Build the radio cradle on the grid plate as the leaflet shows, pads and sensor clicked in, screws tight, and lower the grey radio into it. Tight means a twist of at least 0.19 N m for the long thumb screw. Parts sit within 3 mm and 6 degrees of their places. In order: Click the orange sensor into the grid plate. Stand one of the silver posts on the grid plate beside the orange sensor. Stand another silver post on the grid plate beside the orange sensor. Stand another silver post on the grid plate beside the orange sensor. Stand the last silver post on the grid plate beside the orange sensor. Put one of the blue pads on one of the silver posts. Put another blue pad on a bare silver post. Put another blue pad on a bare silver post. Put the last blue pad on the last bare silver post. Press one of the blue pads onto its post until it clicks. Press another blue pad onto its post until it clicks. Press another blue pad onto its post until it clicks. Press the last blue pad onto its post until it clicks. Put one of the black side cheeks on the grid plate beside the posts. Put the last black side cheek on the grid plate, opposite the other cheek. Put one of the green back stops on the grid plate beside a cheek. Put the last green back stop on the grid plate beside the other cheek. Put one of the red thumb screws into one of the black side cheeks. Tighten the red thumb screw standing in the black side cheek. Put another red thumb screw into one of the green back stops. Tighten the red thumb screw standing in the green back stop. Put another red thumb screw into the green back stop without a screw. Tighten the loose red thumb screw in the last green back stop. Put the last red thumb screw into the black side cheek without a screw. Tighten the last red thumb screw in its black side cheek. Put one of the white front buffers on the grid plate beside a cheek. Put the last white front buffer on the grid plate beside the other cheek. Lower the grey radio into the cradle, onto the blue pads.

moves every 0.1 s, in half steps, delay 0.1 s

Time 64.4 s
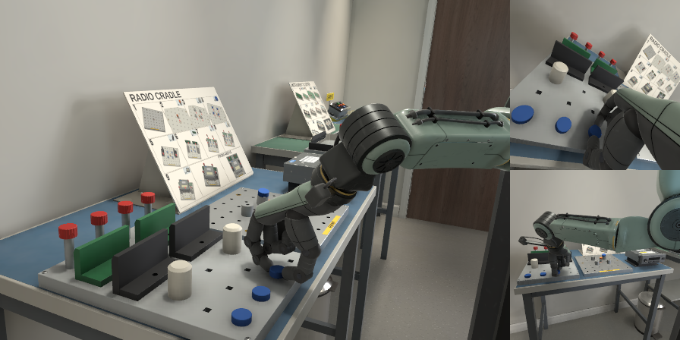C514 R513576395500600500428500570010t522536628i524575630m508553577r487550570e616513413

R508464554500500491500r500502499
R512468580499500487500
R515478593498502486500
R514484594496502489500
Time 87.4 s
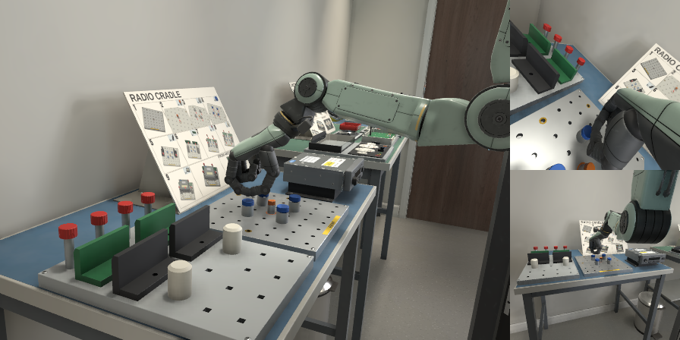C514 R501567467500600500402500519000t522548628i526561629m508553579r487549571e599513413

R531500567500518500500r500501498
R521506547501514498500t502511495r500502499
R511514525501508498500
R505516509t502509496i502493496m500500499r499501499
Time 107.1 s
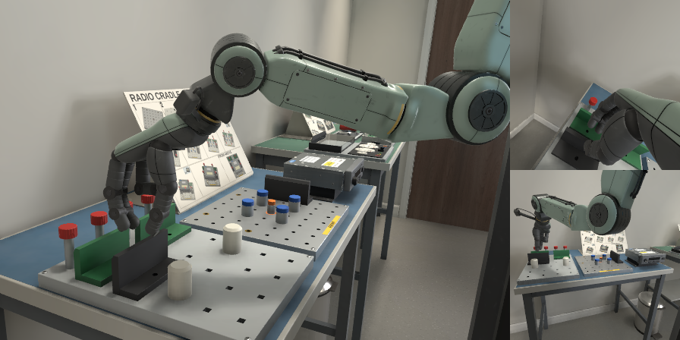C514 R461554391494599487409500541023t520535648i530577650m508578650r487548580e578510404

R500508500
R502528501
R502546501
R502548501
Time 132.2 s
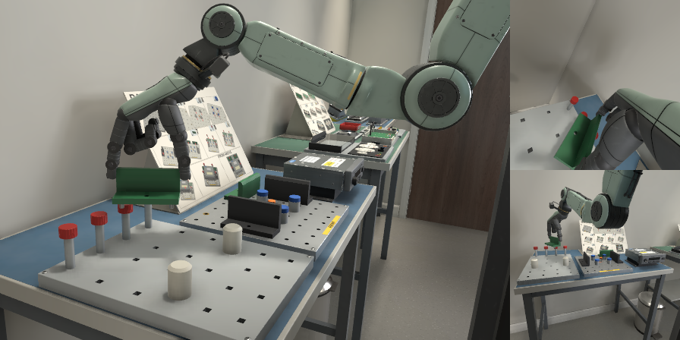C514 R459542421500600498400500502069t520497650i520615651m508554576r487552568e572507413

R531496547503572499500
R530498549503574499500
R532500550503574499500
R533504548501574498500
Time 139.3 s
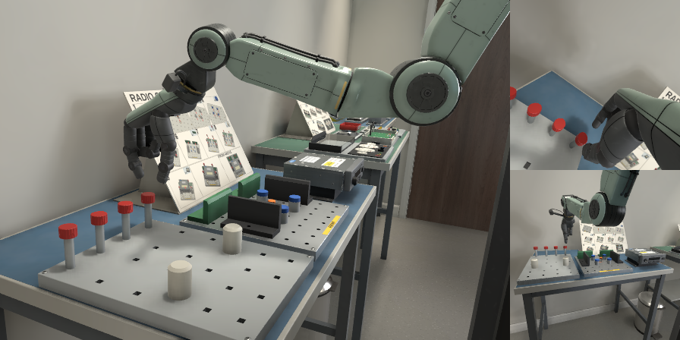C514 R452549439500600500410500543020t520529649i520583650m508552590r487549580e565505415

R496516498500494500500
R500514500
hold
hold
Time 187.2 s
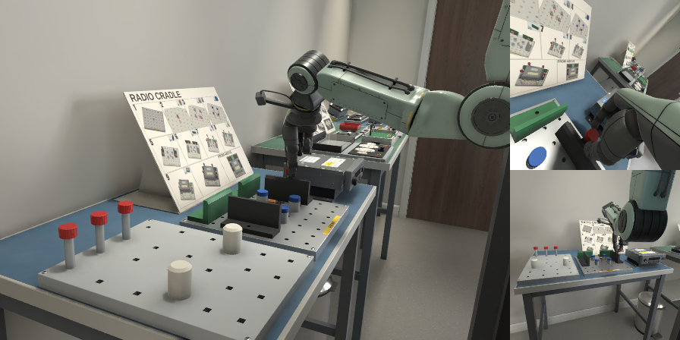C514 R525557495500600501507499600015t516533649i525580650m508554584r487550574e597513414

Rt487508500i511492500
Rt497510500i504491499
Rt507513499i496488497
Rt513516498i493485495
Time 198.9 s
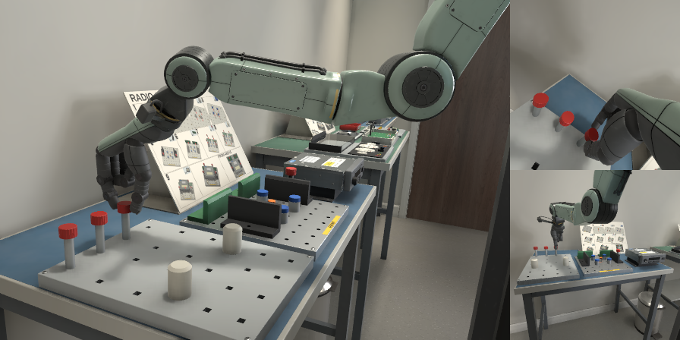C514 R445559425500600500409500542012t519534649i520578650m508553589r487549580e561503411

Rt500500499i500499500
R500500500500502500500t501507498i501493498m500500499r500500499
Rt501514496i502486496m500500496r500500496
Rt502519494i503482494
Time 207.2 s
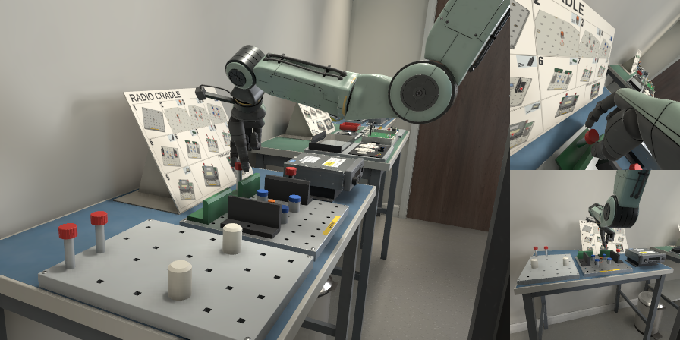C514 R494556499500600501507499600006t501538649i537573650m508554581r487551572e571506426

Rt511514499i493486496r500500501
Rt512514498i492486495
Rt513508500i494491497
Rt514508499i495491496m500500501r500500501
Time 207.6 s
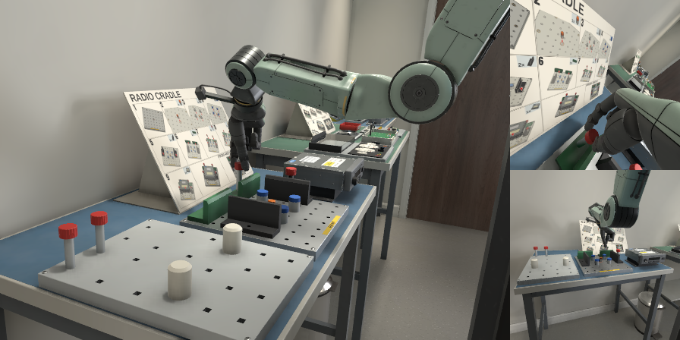C514 R494556499500600501507499600000t504545649i534567650m508554583r487551573e571506426

Rt515509498i495491495
Rt514510497i494490495
Rt514511496i493489495
Rt514513496i494488495
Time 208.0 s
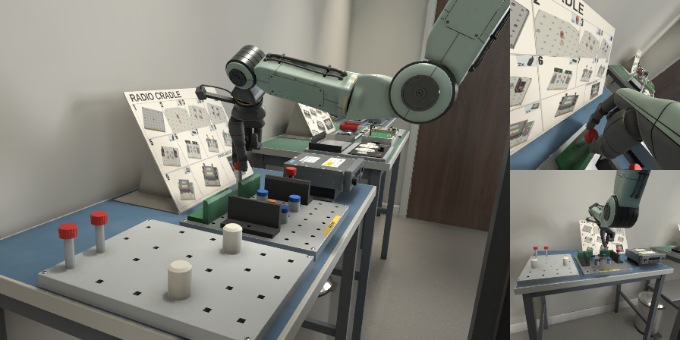C514 R494556499500600501507499600004t509540649i530571650m508554583r487551574e571506426

Rt513515495i495487495
Rt513516495
Ri499486495
Rt503499499i498503500
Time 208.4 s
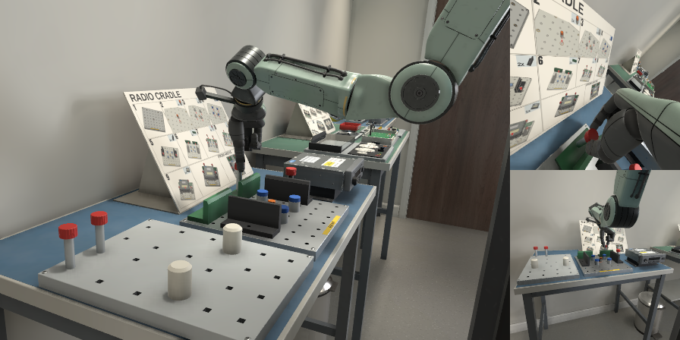C514 R494557499500600501507499600009t516535649i522574650m508554583r487551574e571506426

Rt501496499i499506500
Rt499497500i501505500
R500500500t494500500i507502500
Rt487504500i512497500
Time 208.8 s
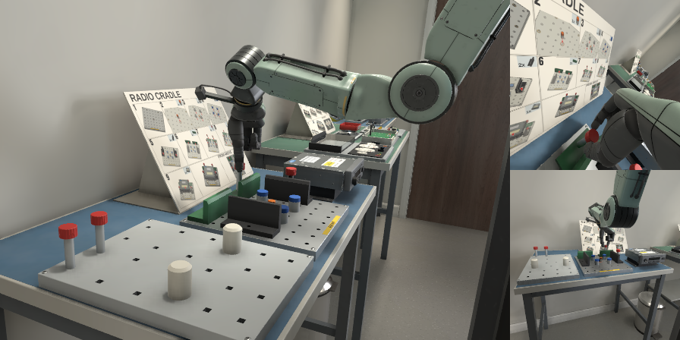C514 R494556499500600501507499600016t516532649i524579650m508554584r487551574e571506426

Rt485508500i514492500
Rt490509500i510491500
Rt499510500i502490499
Rt509513499i495487497
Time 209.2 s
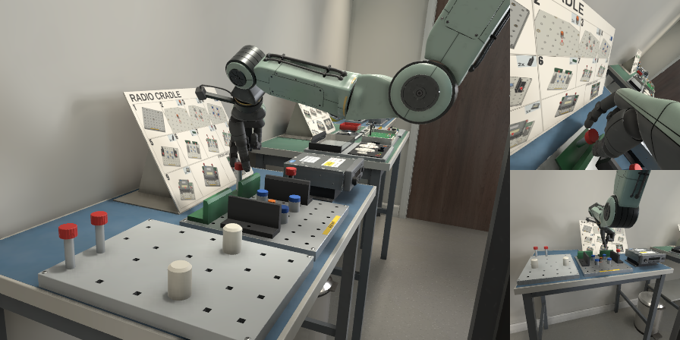C514 R494556499500600501507499600003t501540649i538571650m508554584r487551574e571506426

Rt513514498i492485495
Rt514508499i494490496
Ri494491496
Rt513508498i494491495
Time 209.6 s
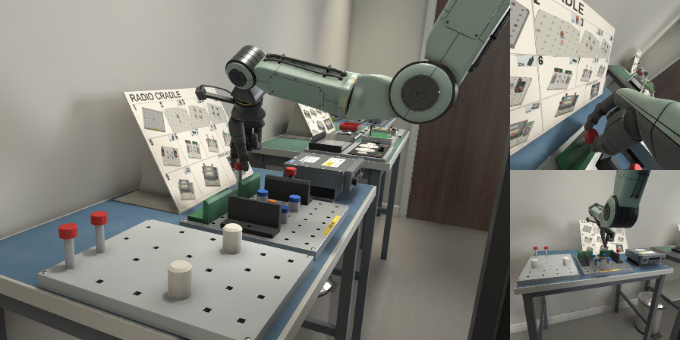C514 R494556499500600501507499600000t506543649i535567650m508554584r487551574e571506426

Rt513510497i493490495
Rt513511497i493489495
Rt514513496i494488495
Rt514515495i495487495
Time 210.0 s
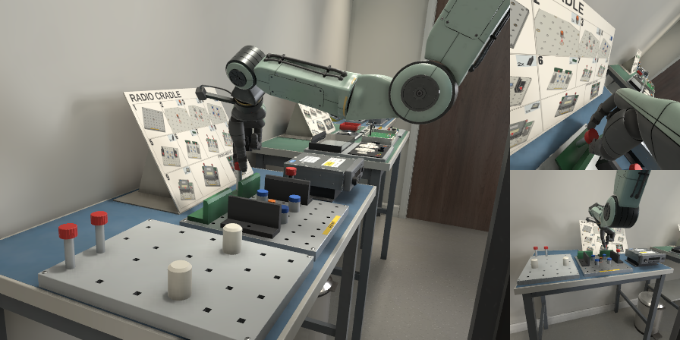C514 R494557499500600501507499600006t510538649i528572650m508554584r487551574e571506426

Ri496487495
Rt512517495
Rt503500499i497502499
Rt501497499i499505500
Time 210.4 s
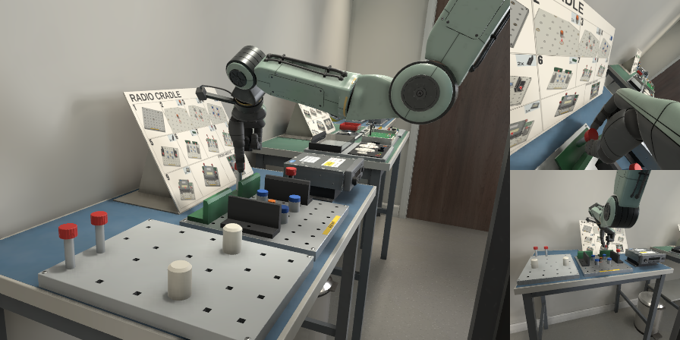C514 R494557499500600501507499600010t517535649i521575650m508554584r487551574e572506426

Rt500496499i500505500
Rt496498500i505503500
Rt490502500i511498500
Rt485507500i514494500
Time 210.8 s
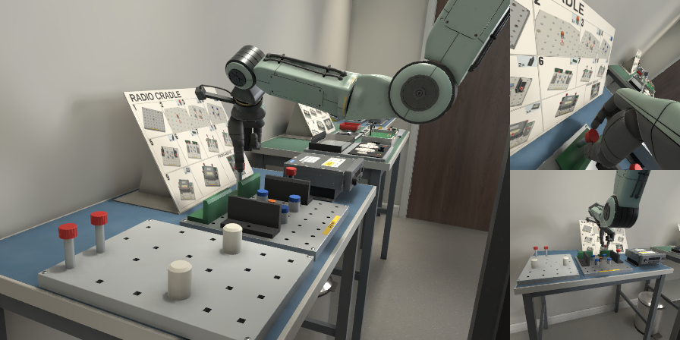C514 R494556499500600501507499600016t515532648i524579650m508554584r487551574e571506426

Rt487509500i512491500
Rt495510500i505491499
Rt505512500i497489498
Rt512514499i492486496
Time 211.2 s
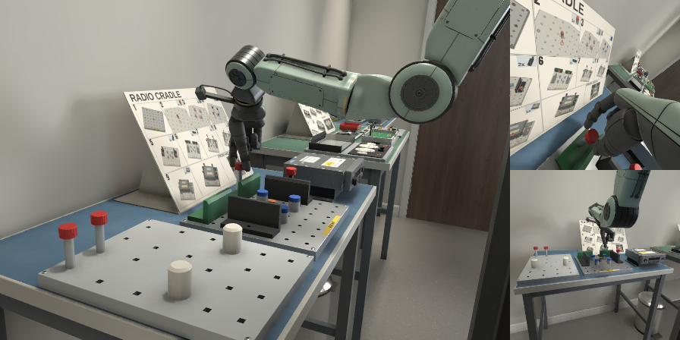C514 R494556499500600501507499600000t501542649i538569649m508554584r487551574e571506426

Rt514509500
Rt514508499i495490496
Ri495490496
Rt513510497i494490495
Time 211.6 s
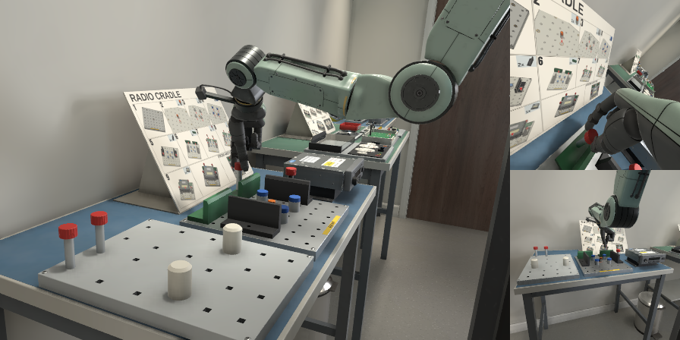C514 R494556499500600501507499600000t506543649i534568650m508554584r487551574e571506426

Rt513510497i493489495
Rt514512496i493489495
Rt514514495
Rt513515495i495487495
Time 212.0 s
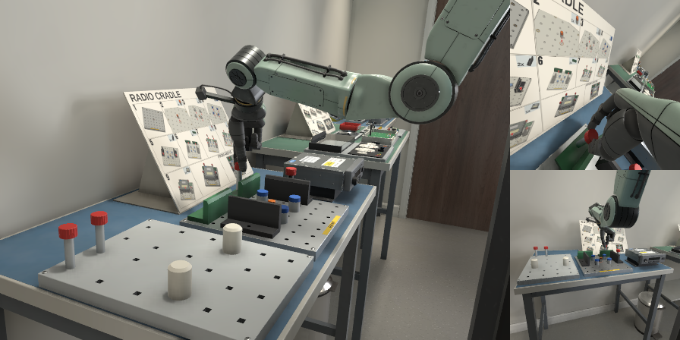C514 R494556499500600501507499600007t511538649i527572650m508554584r487551574e571506426

Rt512517495
Rt504500499i496502499
Rt502498499i499504500
Rt501497499i500505500
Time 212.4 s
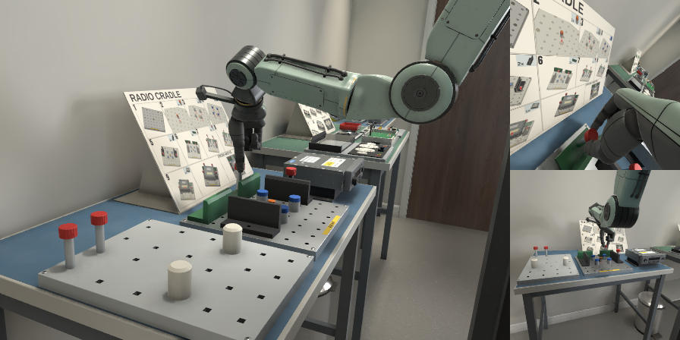C514 R494557499500600501507499600011t517534649i521576650m508554584r487551574e572506426

Rt499498500i503503500
Rt492500500i508500500
Rt486505500i513496500
Rt485509500i513492500
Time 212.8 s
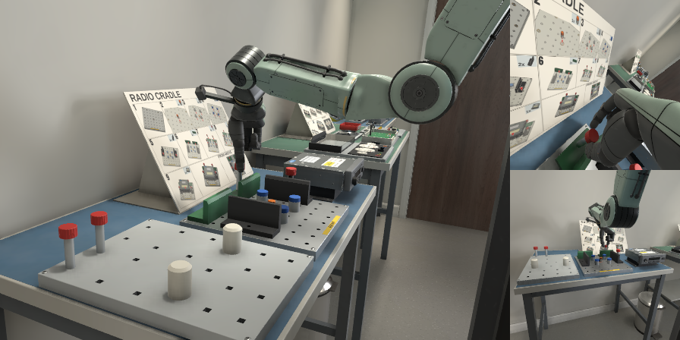C514 R494556499500600501507499600015t512533649i527578650m508554584r487551574e571506426

Rt491509500i508492500
Rt501511500i500490499
Rt510513499i494487497
Rt513514498i492485495
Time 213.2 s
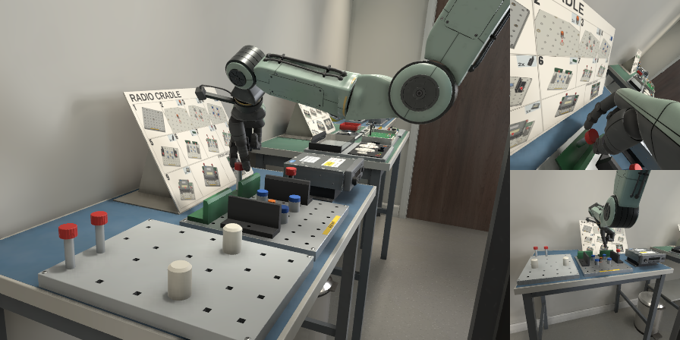C514 R494556499500600501507499600000t503544649i536567650m508554584r487551574e571506426

Rt514509499i494490496
Rt514508499
Rt515509498i495490495
Rt515511497i494490495
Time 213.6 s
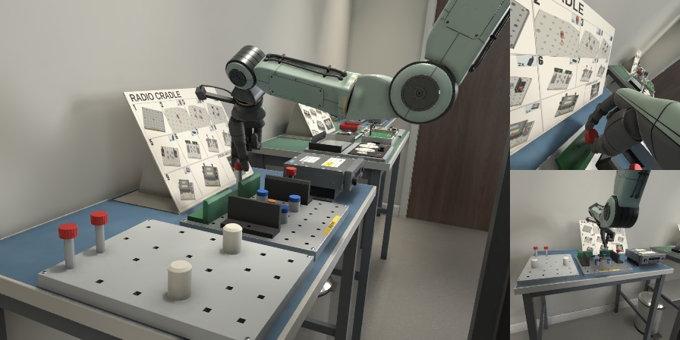C514 R494556499500600501507499600001t506541649i533569650m508554584r487551574e572506426

Rt515512497i493489495
Rt514512496i494488495
Rt514514495i495487495
Ri496486495
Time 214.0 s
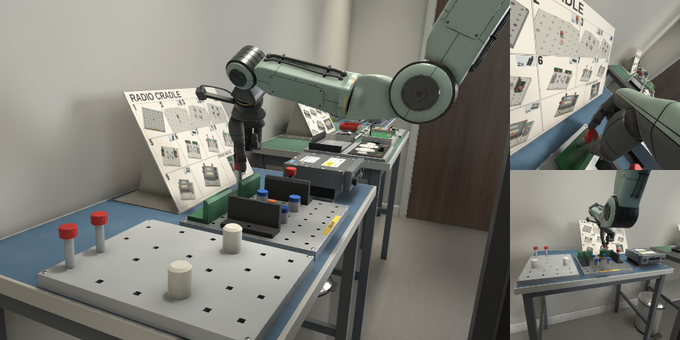C514 R494557499500600501507499600008t514537649i526573650m508554584r487551574e572506426

Rt511517495
Rt503499499i498503499
Rt501497499i500506499
Rt499497500i501505500
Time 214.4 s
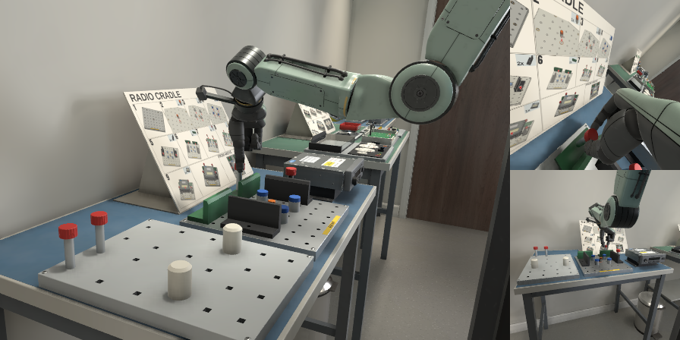C514 R494557499500600501507499600013t518534648i521577649m508554584r487551574e572506426

Rt494499500i505502501
Rt488503500i511497500
Rt485507500i514493500
Rt488509500i511492500
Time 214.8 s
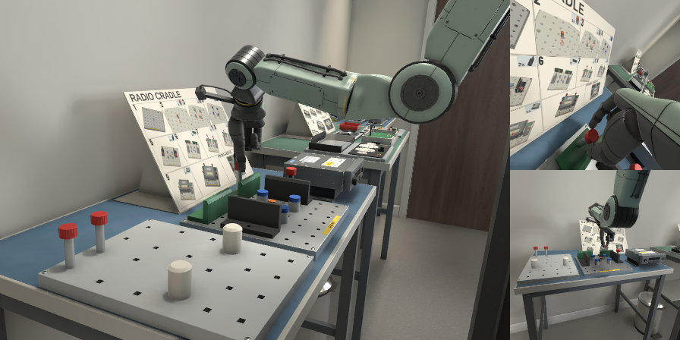C514 R494556499500600501507499600013t509534649i530577650m508554584r487551574e571506426

Rt497510499i503491499
Rt507513499i496488497
Rt512514498i492485495
R500500500t514509500i494490497
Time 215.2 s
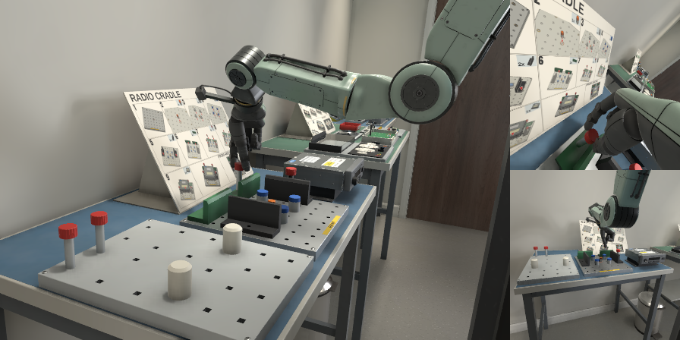C514 R494557499500600501507499600000t503544648i536567649m508554584r487551574e571506426

Rt514508499
Rt514509499i494490496
Rt515510497i494490495
Rt515511497i494489495
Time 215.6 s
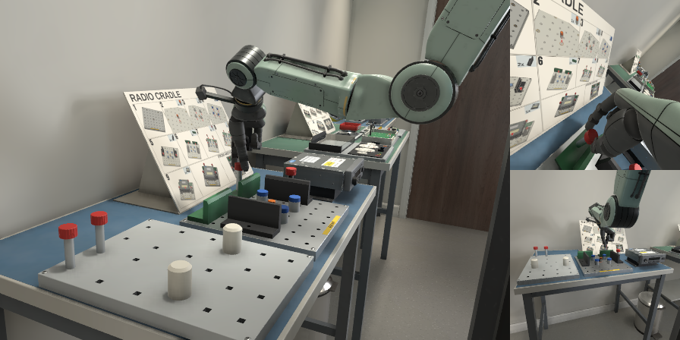C514 R494556499500600501507499600002t506541649i533569650m508554584r487551574e571506426

Rt515513496i494489495
Rt514514496i494488495
Rt513515495i495487495
Rt512517495i497486495
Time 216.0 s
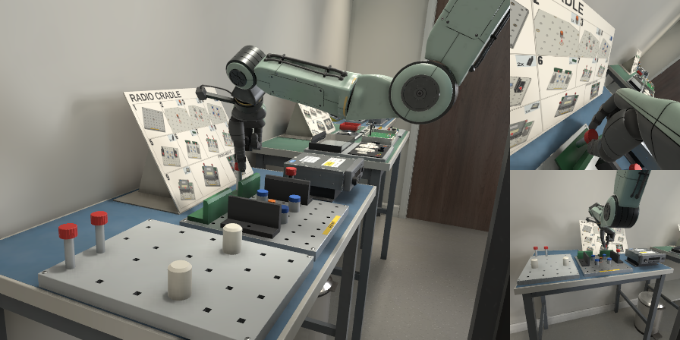C514 R494556499500600501507499600008t514537649i525573650m508554584r487551574e572506426

Rt503500499i497501500
Rt501498499i499504500
Rt500496499i500505500
Rt497498500i504503500
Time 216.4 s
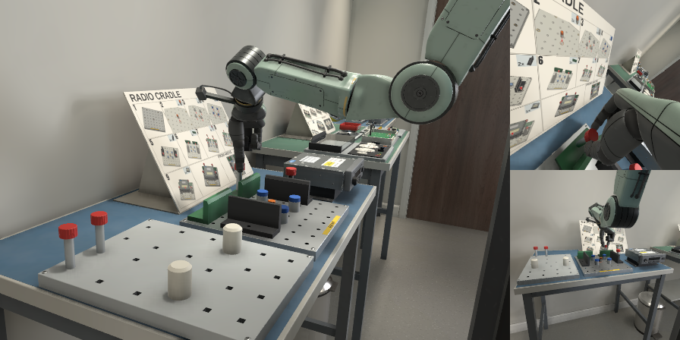C514 R494557499500600501507499600013t518534649i521577650m508554584r487551574e572506426

R500500500t491501500i509500500
Rt486506500i514495500
Rt486509500i513492500
Rt493509500i507491499
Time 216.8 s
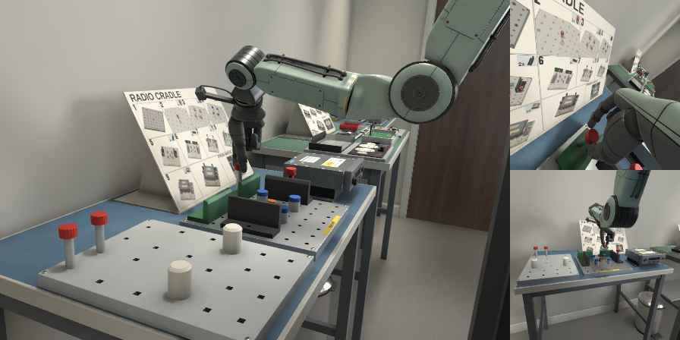C514 R494557499500600501507499600010t506535649i534576650m508554584r487551574e571506426

Rt503511500i498489498
Rt511514499i493486496
Rt513514498i493486496
Rt514509499i494490497
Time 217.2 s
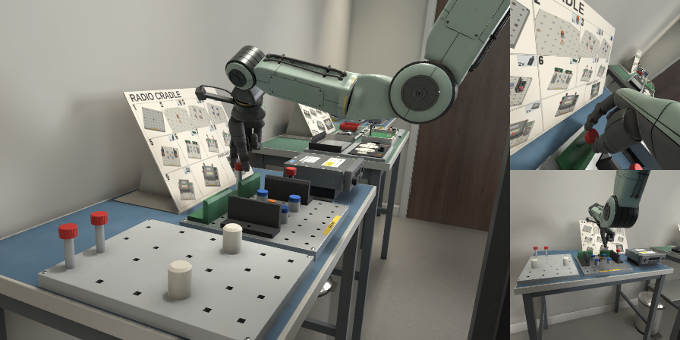C514 R494557499500600501507499600000t503544649i535567649m508554584r487551574e571506426

Ri494491496
Rt515509498i494490495
Rt515511497i494490495
Rt515512496i494489495
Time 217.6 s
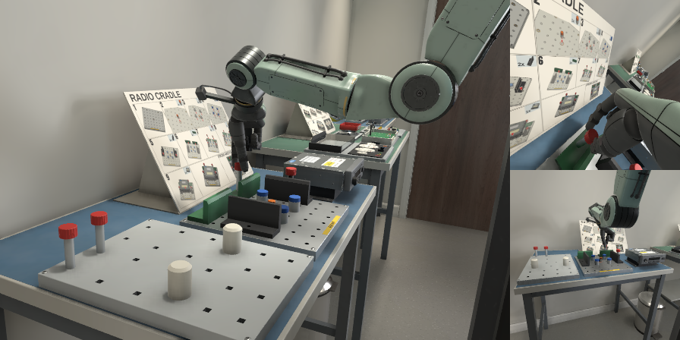C514 R494557499500600501507499600003t507540649i532570650m508554584r487551574e571506426

Rt515514495i494488494
Rt514516495i495487495
Rt513517495i496486495
Ri498486495
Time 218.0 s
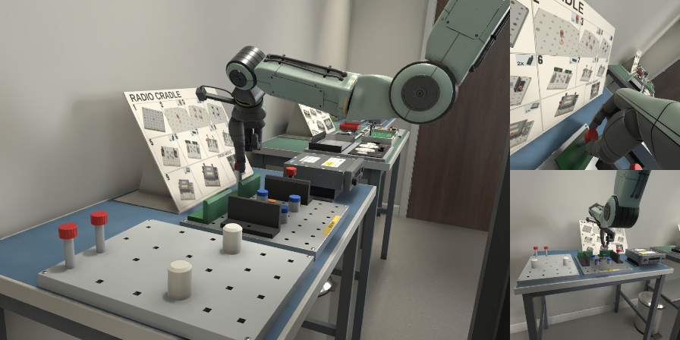C514 R494557499500600501507499600009t515536649i524574650m508554584r487551574e572506426

Rt502499499i498503500
Rt500496499i500506500
Rt498497499i502505500
Rt493499500i507502500
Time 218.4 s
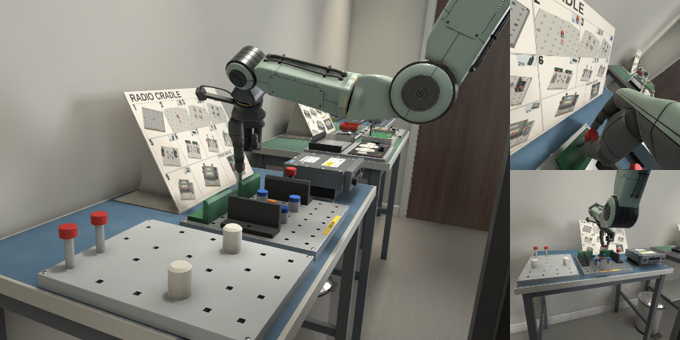C514 R494557499500600501507499600015t518532648i522579650m508554584r487551574e571506426

Rt487504500i512496500
Rt485508500i514492500
Rt489510500i509491500
Rt499510500i502491499
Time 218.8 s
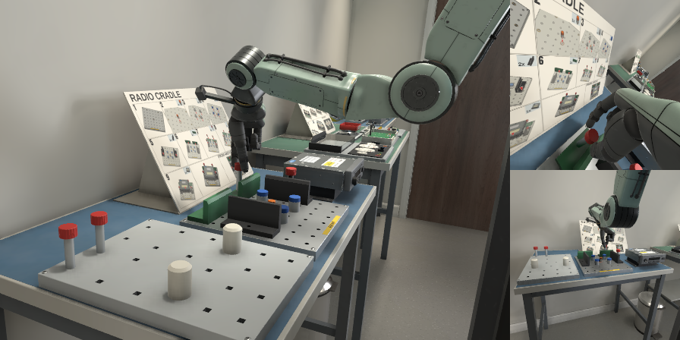C514 R494557499500600501507499600007t503537649i536574650m508554584r487551574e571506426

Rt509513499i495488497
Rt513514498i492485495
Rt514509499i494490496
Rt514508499i494490496
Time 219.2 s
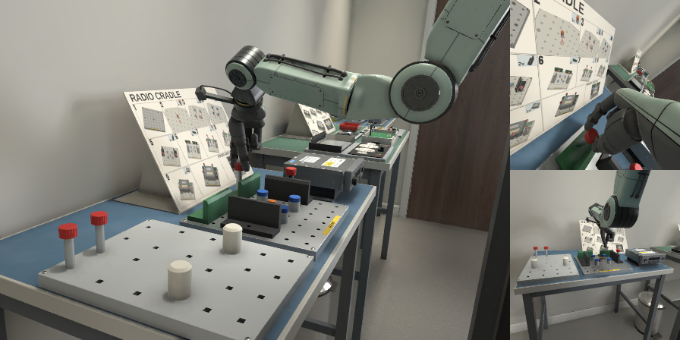C514 R494557498500600501507499600000t504544649i535567650m508554584r487551574e571506426

R500500500t514509499i494490496
Rt515510497i494490495
Ri494489495
Rt515513496i494489495
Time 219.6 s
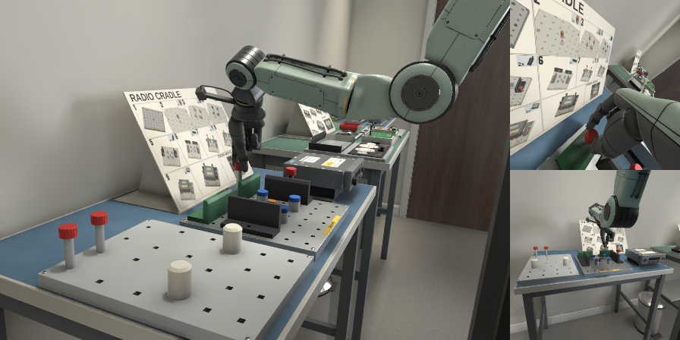C514 R494557499500600501507499600004t507540649i531571650m508554584r487551574e571506426

Rt514514496i494488495
Rt514516495
Ri498486495
Rt503500499i498501500
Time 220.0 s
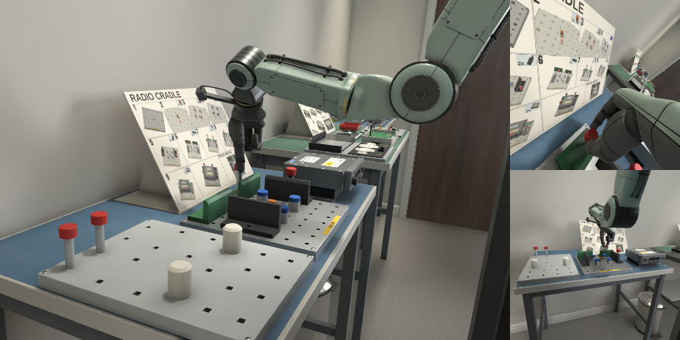C514 R494557499500600501507499600009t517536649i523574650m508554584r487551574e572506426

Rt500497499i499504500
Rt499496499i500505499
Rt496498500i505503500
Rt489502500i510499500
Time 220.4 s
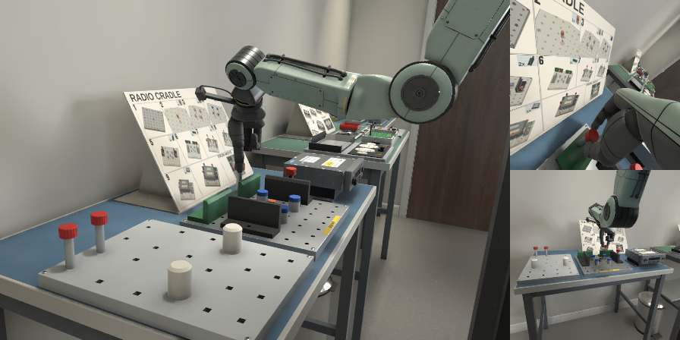C514 R494557499500600501507499600015t517532648i522579649m508554584r487551574e571506426

Rt485507500i514494500
Rt487509500i512491500
Rt495510500i505491500
Rt505512499i497489498
